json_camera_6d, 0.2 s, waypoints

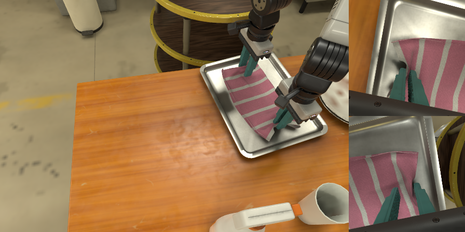R 240 -160 816, 1 50 86, -32 -82 48, 30. L 310 19 710, 1 51 86, -32 -82 48, 8. Camera 654, -1 -51 -86
{"right": {"position": [0.240, -0.160, 0.816], "rotation": [-0.948, 0.277, -0.154, -0.317, -0.818, 0.481], "gripper": 0.030}, "left": {"position": [0.310, 0.019, 0.710], "rotation": [-0.948, 0.279, -0.150, -0.317, -0.816, 0.484], "gripper": 0.008}}

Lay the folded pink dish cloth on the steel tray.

{"right": {"position": [0.239, -0.162, 0.813], "rotation": [-0.949, 0.278, -0.150, -0.315, -0.819, 0.480], "gripper": 0.034}, "left": {"position": [0.310, 0.018, 0.707], "rotation": [-0.949, 0.278, -0.148, -0.315, -0.816, 0.485], "gripper": 0.034}}
